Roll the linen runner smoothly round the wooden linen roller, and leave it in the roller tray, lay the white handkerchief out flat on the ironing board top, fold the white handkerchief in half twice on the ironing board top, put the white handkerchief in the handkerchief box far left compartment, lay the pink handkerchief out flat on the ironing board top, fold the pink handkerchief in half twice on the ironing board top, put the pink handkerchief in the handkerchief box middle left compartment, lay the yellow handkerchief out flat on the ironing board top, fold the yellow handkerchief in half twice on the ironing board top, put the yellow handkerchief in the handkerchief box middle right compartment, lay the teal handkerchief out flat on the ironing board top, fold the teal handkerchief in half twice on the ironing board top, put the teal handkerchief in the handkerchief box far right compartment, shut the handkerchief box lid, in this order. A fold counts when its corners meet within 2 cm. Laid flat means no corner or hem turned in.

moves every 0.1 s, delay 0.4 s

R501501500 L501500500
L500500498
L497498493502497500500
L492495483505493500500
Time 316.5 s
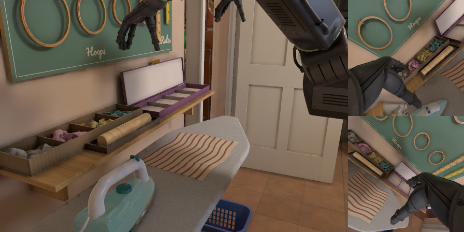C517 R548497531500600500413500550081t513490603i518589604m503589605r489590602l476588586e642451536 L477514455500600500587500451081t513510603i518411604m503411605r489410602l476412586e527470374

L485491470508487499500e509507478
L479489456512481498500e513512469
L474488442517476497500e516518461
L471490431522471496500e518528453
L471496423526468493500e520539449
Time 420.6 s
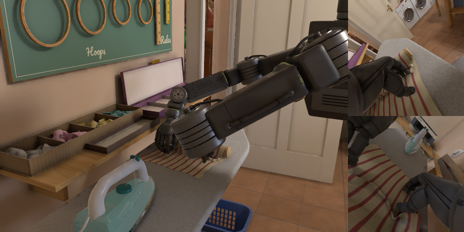C517 R493613511501600499451499413032t514517605i518561606m503561605r490561602l477563592e572544538 L527612491500600501450501413034t512484605i518438606m503437605r490437602l477436592e512553399

R513463497500500500500 L503470490500489500500
R511471498 L503477493
L503487496
R503493499
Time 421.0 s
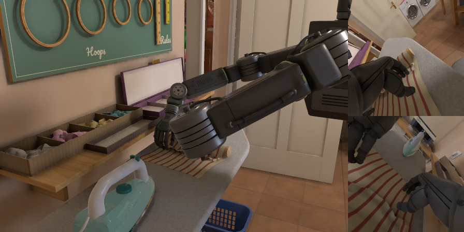C517 R493607510500600499451499413030t513518605i517560605m503561605r490561602l477563592e572540540 L525606487500600501457501410034t512484605i518438606m504437605r490437602l477436592e511551394

hold
hold
hold
hold
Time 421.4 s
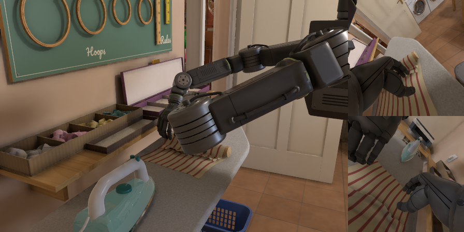C517 R496598509500600500450500413030t513518605i517560605m503561605r490561602l477563592e575533547 L526599485500600501466501406034t512484605i518437606m504437605r490437602l477436592e510547390

hold
R507498503498500502500t500497500i500504500m500504500r500504500l500503500 L499487496499497500500t500501500i500499500m500499500r500499500l500499500
R512496506496500503500i500503500m500503500r500503500 L496473493499495500500t500502500r500498500l500498500
R517495510494500504500t500493500i500507500m500507500r500507500l500507500 L494461490499493500500i500499500
R518495512493500504500t500498500i500502500m500502500r500502500l500502500 L493458488500492500500t500502500i500498500m500499500r500498500l500498500
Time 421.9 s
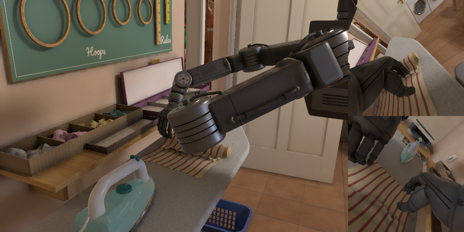C517 R496597509501600499451500413030t513518605i517560605m503561605r490561602l477563592e575533547 L526598485500600501466501406034t512484605i518437606m504437605r490437602l477436592e510546390

R519497513493500504500t500494500i500506500m500506500r500506500l500506500 L491459485500492500500m500499500
R518498513493500504500t500498500i500502500m500501500r500502500l500501500 L489460483500492500500t500502500i500498500m500498500l500498500
R519499513493500504500t500493500i500507500m500507500r500507500l501506499 L488461480499492500500r500499500
R519500513493500504500t500498500i500502500m500502500r500502500l501501499 L487461478499491500500t500502500i500498500m500498500r500498500l500498500
